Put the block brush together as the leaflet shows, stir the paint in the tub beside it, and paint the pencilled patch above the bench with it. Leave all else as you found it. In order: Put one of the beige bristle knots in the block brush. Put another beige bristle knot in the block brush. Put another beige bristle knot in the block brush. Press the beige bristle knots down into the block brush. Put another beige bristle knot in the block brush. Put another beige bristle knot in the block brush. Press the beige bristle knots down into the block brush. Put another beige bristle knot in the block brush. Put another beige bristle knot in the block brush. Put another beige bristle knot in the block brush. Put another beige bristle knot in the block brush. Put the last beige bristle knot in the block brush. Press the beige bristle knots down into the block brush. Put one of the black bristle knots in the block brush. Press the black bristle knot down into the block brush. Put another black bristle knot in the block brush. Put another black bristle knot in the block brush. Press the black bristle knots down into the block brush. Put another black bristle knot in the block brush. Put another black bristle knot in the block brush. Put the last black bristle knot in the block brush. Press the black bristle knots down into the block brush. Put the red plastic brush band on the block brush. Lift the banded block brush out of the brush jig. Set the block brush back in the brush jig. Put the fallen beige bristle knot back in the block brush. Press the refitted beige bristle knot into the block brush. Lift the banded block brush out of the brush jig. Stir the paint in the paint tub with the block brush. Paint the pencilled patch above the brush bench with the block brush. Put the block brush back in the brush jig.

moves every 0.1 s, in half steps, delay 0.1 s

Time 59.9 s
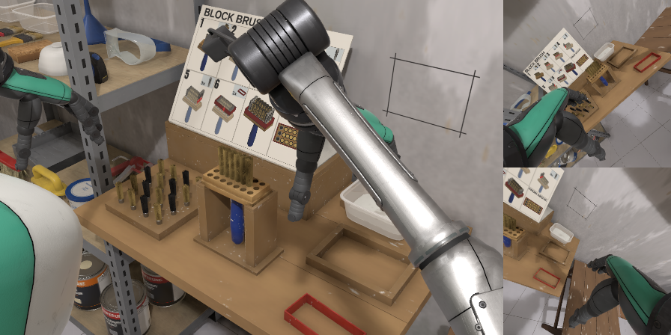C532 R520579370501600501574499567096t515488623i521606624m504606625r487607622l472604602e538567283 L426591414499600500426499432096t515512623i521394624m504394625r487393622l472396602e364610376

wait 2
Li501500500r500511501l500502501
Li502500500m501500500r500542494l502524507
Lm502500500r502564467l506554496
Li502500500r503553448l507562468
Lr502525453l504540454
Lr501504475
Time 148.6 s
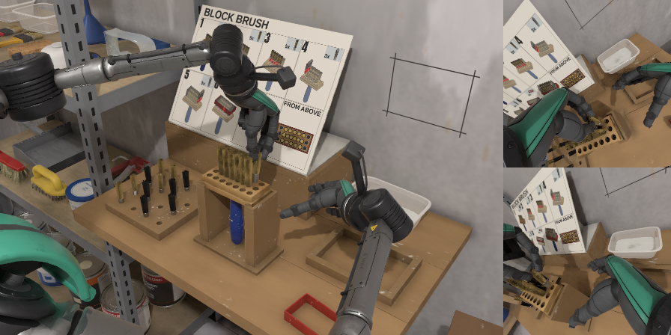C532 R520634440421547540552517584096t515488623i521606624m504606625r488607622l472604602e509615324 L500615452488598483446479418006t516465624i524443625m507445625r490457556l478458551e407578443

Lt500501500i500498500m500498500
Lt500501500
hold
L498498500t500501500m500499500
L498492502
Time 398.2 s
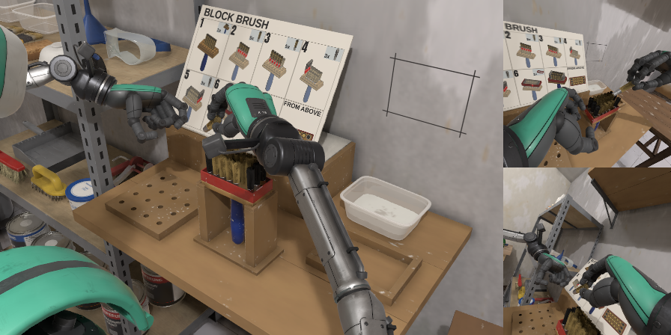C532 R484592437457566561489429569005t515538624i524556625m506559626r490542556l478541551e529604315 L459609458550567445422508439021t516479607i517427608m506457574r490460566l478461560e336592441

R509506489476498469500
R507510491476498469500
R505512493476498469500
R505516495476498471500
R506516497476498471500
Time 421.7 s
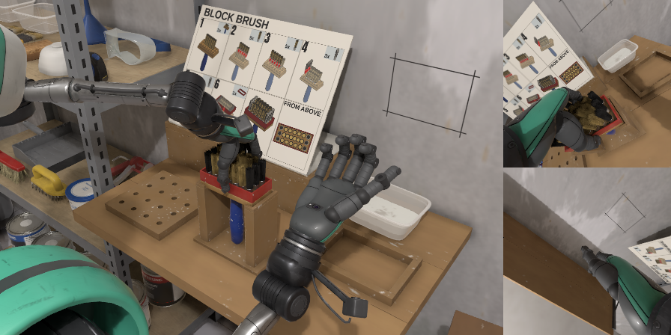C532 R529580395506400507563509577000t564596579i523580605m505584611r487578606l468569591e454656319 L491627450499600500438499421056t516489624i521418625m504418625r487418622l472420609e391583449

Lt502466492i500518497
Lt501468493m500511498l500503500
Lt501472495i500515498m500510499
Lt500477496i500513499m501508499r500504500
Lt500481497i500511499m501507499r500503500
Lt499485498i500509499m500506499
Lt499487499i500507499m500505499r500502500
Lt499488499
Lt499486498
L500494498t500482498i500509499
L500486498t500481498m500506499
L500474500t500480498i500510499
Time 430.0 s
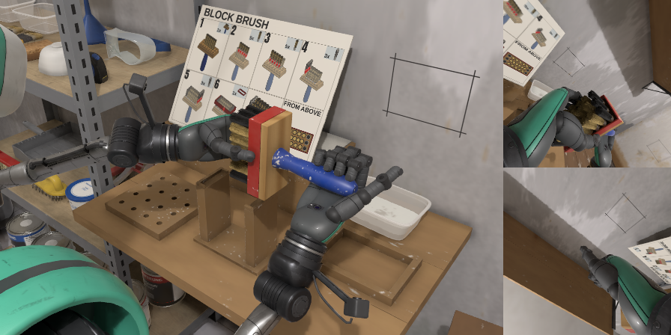C532 R530580395506400508563509577000t566595580i522551573m505550575r488548576l471550577e454656319 L501592418578501437437500422055t516489624i520419626m504419625r487419622l472423609e371624439

Rm500499497l500499499
hold
Rm500499497r500499497l500499499 Lt502486499i500507499m500504499r500502500
Ri500499497 Lt501495500i500502500m500502500r500501500
Rl500499499 Lt501500500i500499500m500499500r500499500l500499500
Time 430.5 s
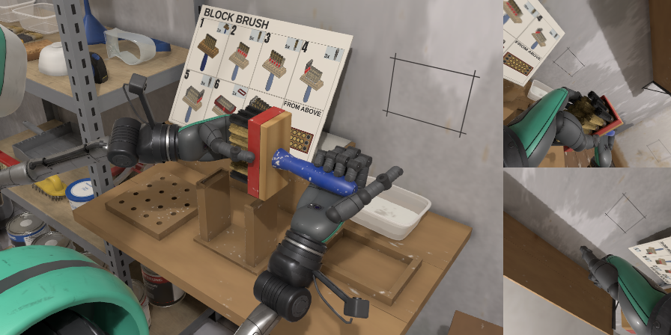C532 R530580395506400508563509577000t566595580i522550573m505549574r488548575l471549576e454656319 L501592418578501437437500422055t514489624i520419626m504419625r487419622l472423609e371624439

Rm500499497l500499499 Lt501501500i500498500m500498500l500498500
Rr500499497 Lt501501500i500497500m500498500r500498500l500497500
Rm500500497l500499499 Lt501502500i500497500m500497500r500497500
Ri500500497l500499499 Lt501504500i500494500m500494500r500493500l500492500
Rm500500497 Lt501510500i500490500m500489500r500489500l499483497
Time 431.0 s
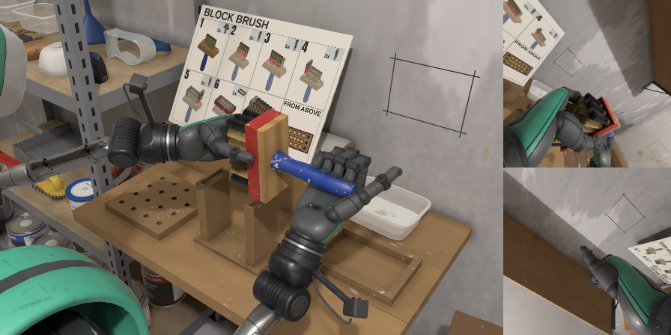C532 R529580395506400508563510577000t566595580i522549572m505548573r488546574l471548575e454656319 L501592417578501437437500422061t514493624i520416626m504417625r487417622l472420609e371625438

Rr500499497l500499499 Lt501516499i500486500m500486500r501486499l500481495
Rl500499499 Lt501517498i500484499m500483500r501483499l500484493
Rm500500497l500499499 Lt501512498i501488499m500487500r501490499l501490495
Rl500499499 L500500500t500507498i501493498r500493500
Ri500500497l500499499 Lt500504499r500497500
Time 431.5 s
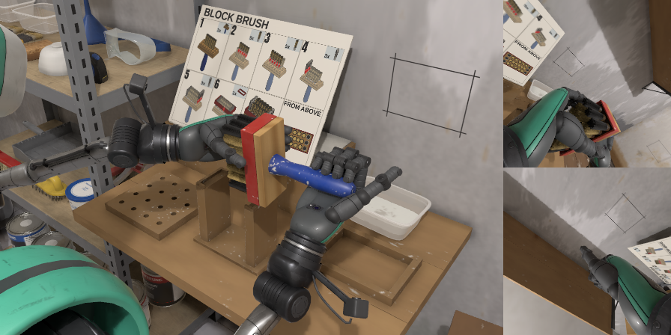C532 R529580395505400508563509577000t566595580i522549572m505547573r488545572l471546573e454656319 L502592417578501438438500422096t515512623i521396625m504396626r488396622l472399604e371625438

Rm500500497r500499497 Lt500502499
Rl500499499 Li500497499
Lt500498501
L498500500t500496501
Rm500500497l501499499 L485498510
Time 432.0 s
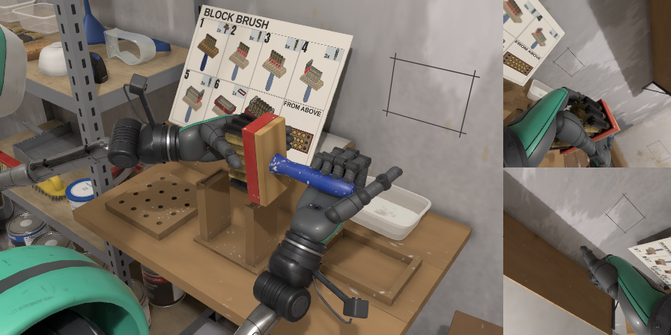C532 R529580395505400508564509577000t566595580i522548572m505547572r488544572l471545572e454656319 L502592417578500438438500422096t515516622i521396625m504394626r488393622l472395602e371625438

L469494522t500496501
L456492534
Rm500500497r500500497l500499499 L450492537t500498501e438456518
L449494539
Rr500500498 L451496539
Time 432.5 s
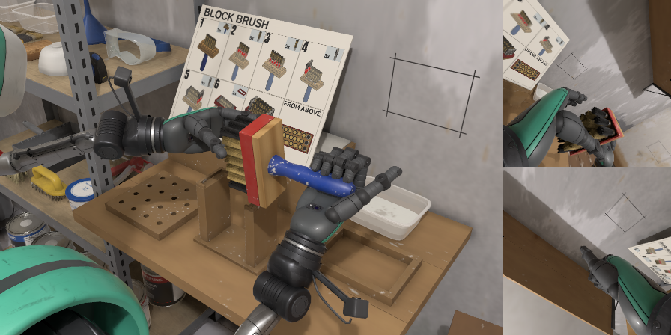C532 R529580395505400508563509577000t566595580i522548572m505547572r488544572l472544571e454656319 L492591425578501438438500422096t515512623i521396625m504394626r488393622l472395602e357617442

L454496534t500501500
Rl500500499 L461498529
L476498517
hold
hold
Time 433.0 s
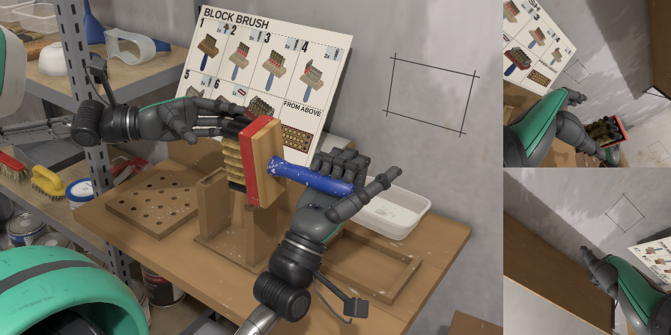C532 R529580395505400508563509577000t566595580i522548572m505547572r488544572l472544571e454656319 L483590432578500438438500422096t515512623i521396625m504394626r488393622l472395602e347608443

hold
hold
R497500506495500495500e519502487 L496496503507500505500
R496504513491500489500 L493494505512498513500
R496506515486502486500 L493490507516498516500
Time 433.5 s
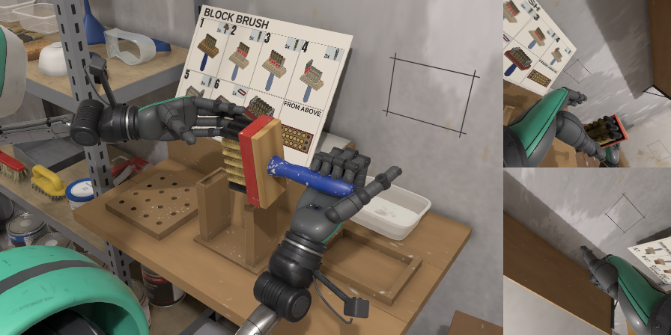C532 R529580396502401511563510577000t566595580i522548572m505547572r488544572l472544571e458656316 L482590433578504438438501422096t515512623i521396625m504394626r488393622l472395602e347604443

R496504517486502484500i500500499m500500499r500500499l500500499 L493490505518498518500
R494504519483502480500i500500498m500500498r500500498e533500488 L493488507521498519500
R495504521483502478500 L493490507523498521500e499458508
R495506521481502478500l500500498e531498490 L493490507525498523500
R495506521481502478500i501500497m500500496r500500497 L495486507525498523500
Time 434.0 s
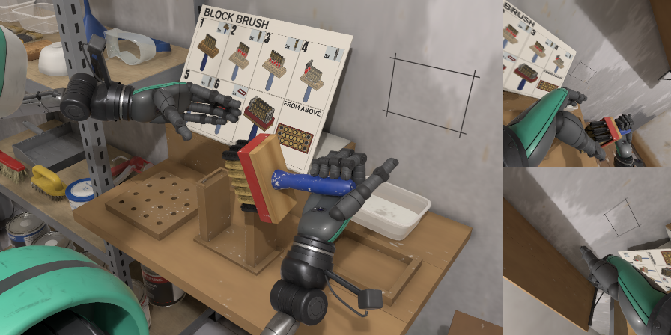C532 R527582401487404524566509574000t566595580i522548572m505546572r488543572l472544571e465656313 L481589434577526442439504421096t515512623i521396625m504394626r488393622l472395602e346596445

R495506523481502478500 L497486508525498525500
R493504523479502477500 L499484510525496525500
R493506525479504475500i500500498m500500498r500500498 L501484508525496525500
R493506525478504473500e546488484 L501484510527496525500
R491506527478502473500i500500497m500500496r500500497 L503484508527498525500
